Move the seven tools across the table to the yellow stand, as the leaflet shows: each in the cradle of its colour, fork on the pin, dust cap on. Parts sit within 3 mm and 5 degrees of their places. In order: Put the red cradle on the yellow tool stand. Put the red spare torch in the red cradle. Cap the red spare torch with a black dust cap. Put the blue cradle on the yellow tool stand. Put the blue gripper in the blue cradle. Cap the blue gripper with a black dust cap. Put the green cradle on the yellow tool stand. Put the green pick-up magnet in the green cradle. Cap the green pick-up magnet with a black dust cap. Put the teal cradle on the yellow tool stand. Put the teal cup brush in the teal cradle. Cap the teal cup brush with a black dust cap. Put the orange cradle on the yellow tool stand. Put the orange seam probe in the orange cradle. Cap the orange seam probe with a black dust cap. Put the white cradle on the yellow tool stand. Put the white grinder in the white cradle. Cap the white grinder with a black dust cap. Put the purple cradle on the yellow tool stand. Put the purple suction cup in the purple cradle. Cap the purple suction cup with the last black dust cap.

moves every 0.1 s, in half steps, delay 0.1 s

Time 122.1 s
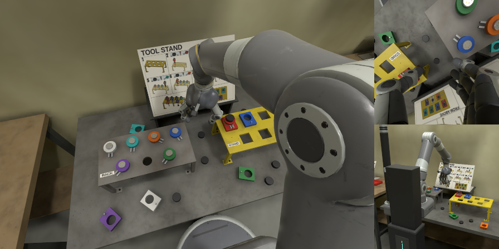C557 R511648351500600500409500540067t500454676i530545678m500544678r470544678e532532267

R463500495500464500500
R462500492500464500500
R464500493500462500500
R463500495500462500500
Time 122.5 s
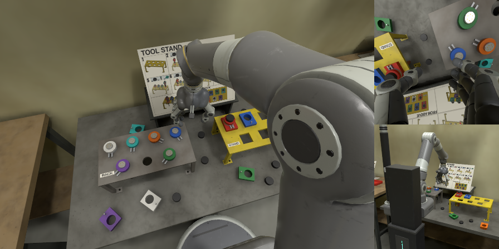C557 R501648350500600500400500509067t500454676i530545678m500544678r470544678e531532268

R463500495500464500500
R465500496500464500500
R464500498500464500500
R464504498500464500500
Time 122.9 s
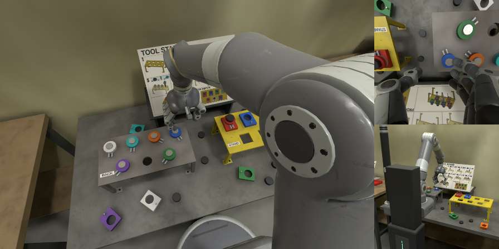C557 R493648349500600500402500480067t500454676i530545678m500544678r470544678e529533269

R463510495499464502500
R467522495499474502500
R474534495500486500500e482514512
R486536496500494500500
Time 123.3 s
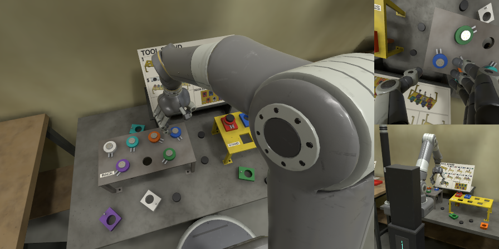C557 R486649348500600499410500457067t500454676i530545678m500544678r470544678e527535272

R495530496
R501518498
hold
hold
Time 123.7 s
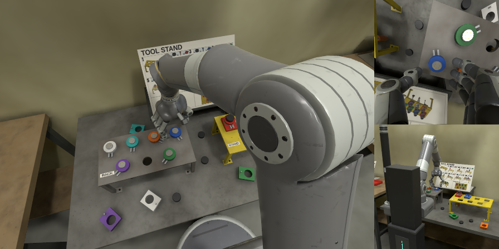C557 R484657347500600499412500453067t500454676i530545678m500544678r470544678e525538274

hold
hold
R499504502
R499510502
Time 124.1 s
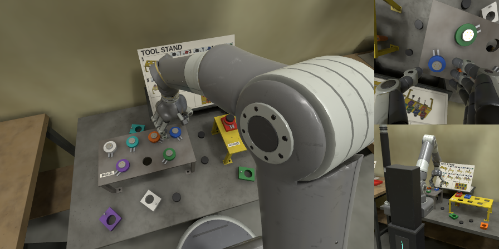C557 R483657347500600499411500453067t500454676i530545678m500544678r470544678e525538274

R499516502
R499520502500502500500
R497522501
R497522501
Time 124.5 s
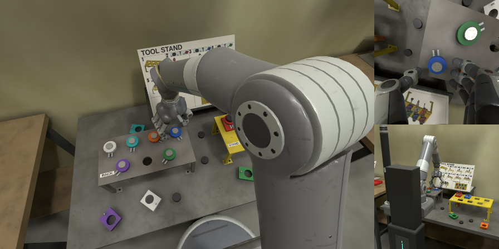C557 R483661348500600499411500454067t500454676i530545678m500544678r470544678e525539275

R500520500502500501500
R502518501
R502512501
R500508500
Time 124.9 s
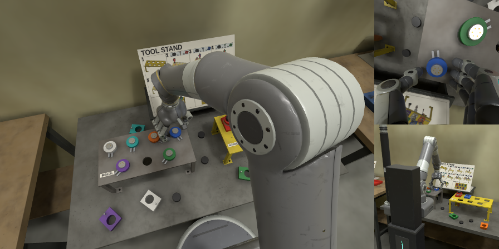C557 R483665348500600500411500454067t500454676i530545678m500544678r470544678e524540277

hold
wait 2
Rt500508500i500492500m500492500r500492500
Rt500512500i500488500m500488500r500488500
Rt500512500i500488500m500488500r500488500
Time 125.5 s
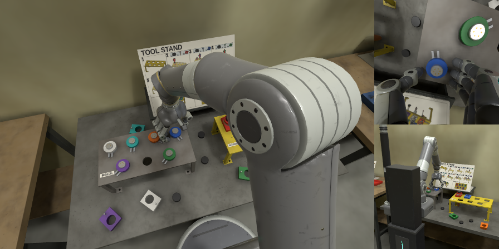C557 R483666348500600500411500454067t500454676i530545678m500544678r470544678e524541278

Rt500512500i500488500m500488500r500488500
Rt500512500i500488500m500488500r500488500
Rt500501500i500497500m500499500r500498500
Rt500506498i500501499m500497498r500501499
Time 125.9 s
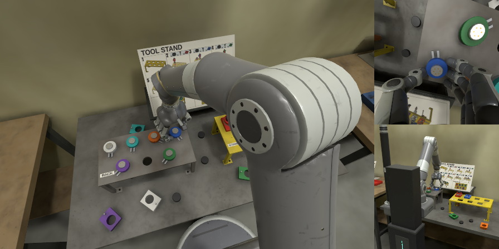C557 R483666348500600500411500454044t500465676i530529678m500533679r470528678e524541278

Rt500511496i500499498m500494497r500500498
Ri500498499r500498499
Rt500511496i500496499m500492498r500497499
Rt500512497i500495499m500490498
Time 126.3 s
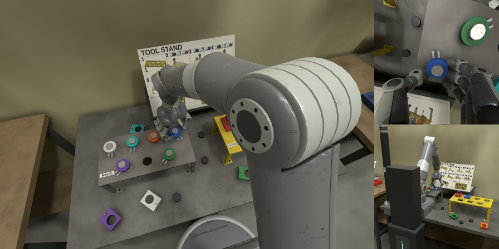C557 R483666348500600500411500454044t500467676i530530677m500534678r470527677e524541278

Rt500513497i500494499m500489498r500497500
Rr500498500
Rt500514497i500493499m500487498r500497500
Rt500514496i500492498
R498498499t500519494i500490498m500484497r500496499
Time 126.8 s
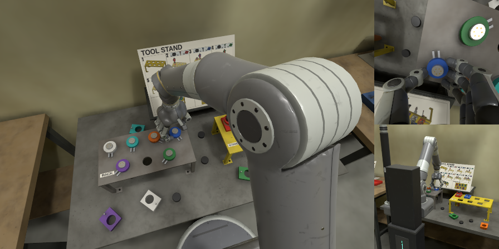C557 R483666348500600500411500454043t500468676i530530678m500534678r470523677e524541278

R500492500t500514496i500492498m500487497r500499500
R500486500i500493498
R502480501t500516496i500491498m500486497r500499500
R502472501t500518494m500485496r500498499
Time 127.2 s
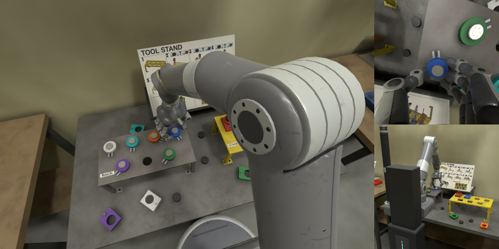C557 R483664348500600500411500454043t500468676i530530678m500534679r470522676e524540277

R501464503t500520494i500489497m500483496r500497499
R501452503
R499446502t500520493i500487496m500482495r500497499
R498440499
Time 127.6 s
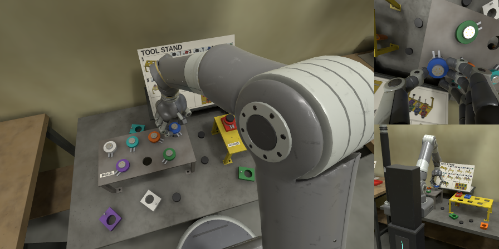C557 R483656349500600500411500454042t500469676i530530678m500534679r470519675e525538274

R497432497
R499426497
R498426499
R499432502
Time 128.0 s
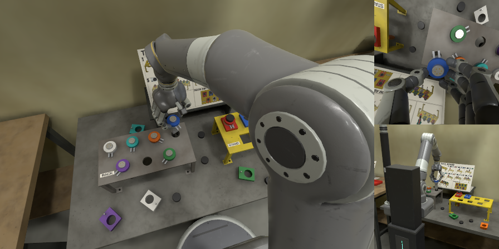C557 R483640348500600500411500454042t500469675i530530678m500534679r470517675e527534269

R500442500
R514446504
R540448508498504499500
R565458515498508499500
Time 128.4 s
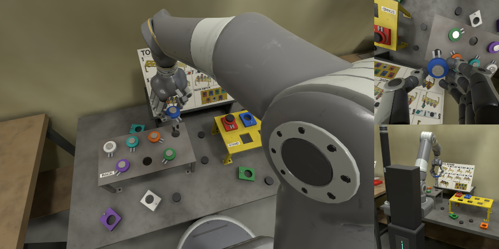C557 R485628349500600500411500454042t500469675i530530678m500534679r470517675e528531265

R583478520500510500500
R591494522500512500500
R595502521498512499500
R595500521498512499500
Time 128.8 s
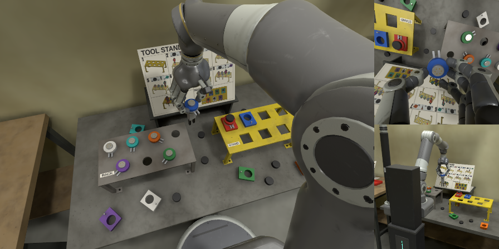C557 R503624353500600500407500462042t500469675i530530678m500534679r470517675e534530263

R594496523500512500500
R592494524500514500500
R588494523501514498500
R590496524501512498500
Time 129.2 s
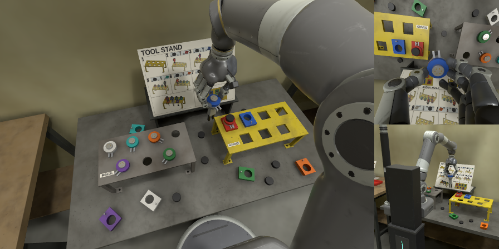C557 R522624358499600499405499470042t500469675i530530678m500534679r470517675e540530264

R592494524500512500500
R596496524500512500500
R594500525501512498500
R592500524501512498500
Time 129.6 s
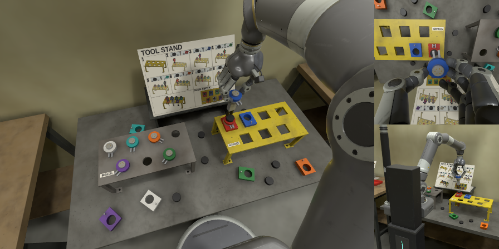C557 R545623364499600500402499481042t500469675i530530678m500534679r470517675e545531267

R594498523500510500500
R587504520500508500500
R569518517
R542530509
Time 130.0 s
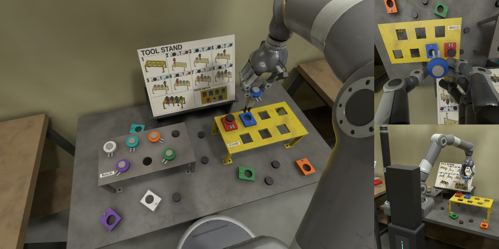C557 R565624369499600500401499488042t500469675i530530678m500534679r470517675e551535273

R516532503
R503524497
hold
hold
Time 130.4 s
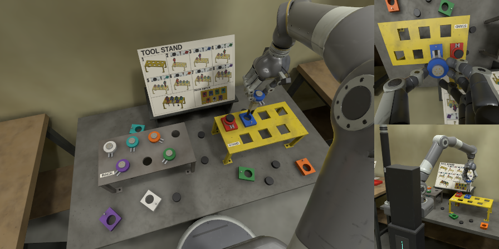C557 R569631370500600500401500488042t500469675i530530678m500534679r470517675e554537276

R498496499
hold
Rt500519494i500487497m500481494
hold
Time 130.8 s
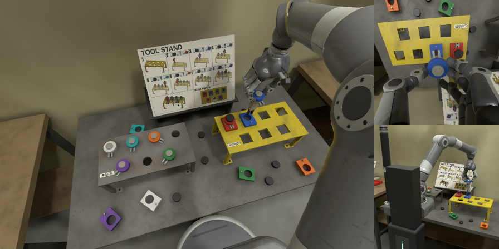C557 R569631370500600500401500488042t500469675i530530678m500534679r470517675e553537275

hold
R502506501499500502500
R506516502498502504500
R507526503
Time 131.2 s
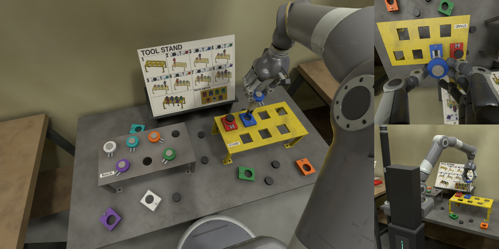C557 R569632370499600499401499488042t500469675i530530678m500534678r470517675e554537276

R504530502501502503500
R501534498
R501534498
R500530500
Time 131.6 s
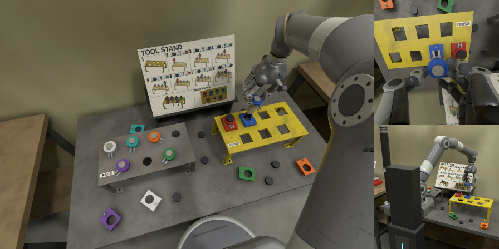C557 R570640370497600500401497489042t500469675i530530678m500534678r470517675e555539278

R500522500
R501516498
R500512500
R500506500
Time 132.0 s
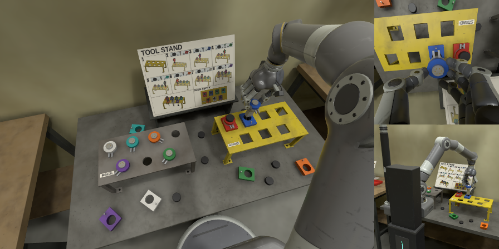C557 R570645370497600500401497489042t500469675i530530678m500534678r470517675e555540279

hold
hold
hold
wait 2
R500500496
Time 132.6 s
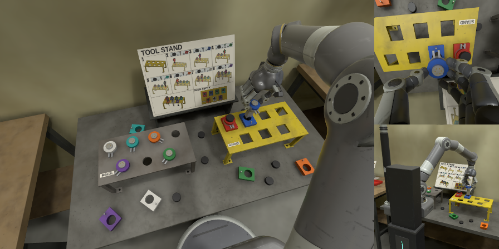C557 R570646371497600500401497489042t500469675i530530678m500534678r470517675e556541280

R499504493
R500506496
R500508500
R500510500
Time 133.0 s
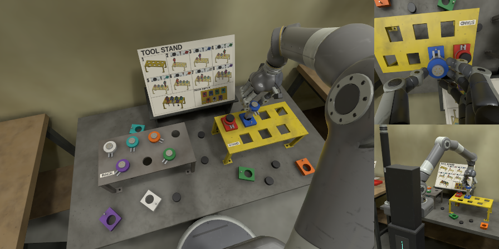C557 R570647370497600500401497489042t500469675i530530678m500534678r470517675e556540279

R500508500
R500506500
R501508498
R501508498
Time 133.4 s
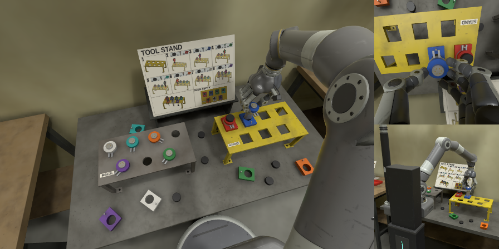C557 R570649370497600500401497489042t500469675i530530678m500534678r470517675e556541280

R500508500
R500508500
R500510500
R500508500
